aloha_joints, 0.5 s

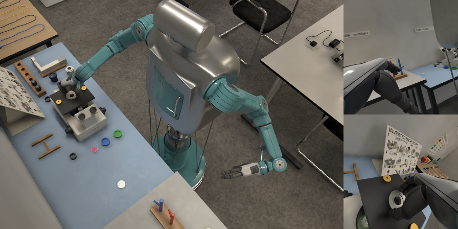R joints 5 43 -12 113 8 -91 83, 416 -419 176, 8 6 -100, 50 -87 -1, 50, tips 14 12 125, 22 78 126, 4 78 125. L joints -46 4 59 82 124 -94 -88, 45 399 150, 46 -58 -67, -83 -1 -55, 96, tips 15 12 123, 21 -106 124, 4 -106 125. Torso joints 422. Base. Camera 665 602 1471, -38 -39 -84, -77 63 6
[-0.809, 0.070, 1.030, 1.430, 2.156, -1.636, -1.531, 1.00, 0.015, 0.012, 0.123, 0.021, -0.106, 0.124, 0.004, -0.106, 0.125, 0.085, 0.758, -0.211, 1.970, 0.136, -1.583, 1.450, 0.53, 0.014, 0.012, 0.125, 0.022, 0.078, 0.126, 0.004, 0.078, 0.125, 0.422, 0.000, 0.000, 0.000]

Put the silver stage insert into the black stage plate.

[-0.809, 0.070, 1.030, 1.430, 2.156, -1.636, -1.531, 1.00, 0.015, 0.012, 0.123, 0.021, -0.106, 0.124, 0.004, -0.106, 0.125, 0.085, 0.758, -0.211, 1.971, 0.137, -1.583, 1.450, 0.57, 0.015, 0.011, 0.125, 0.022, 0.080, 0.126, 0.004, 0.081, 0.125, 0.422, 0.000, 0.000, 0.000]
